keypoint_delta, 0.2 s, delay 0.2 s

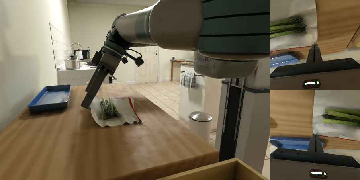R -212 169 703, -50 85 -16, 23 -4 -97, 2. L -155 160 473, -50 85 -16, 23 -5 -97, 2. Base. Camera 235, 0 24 97, 100 2 0

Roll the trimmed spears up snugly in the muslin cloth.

R494524499480485497482484489 L490527498483486488480487497
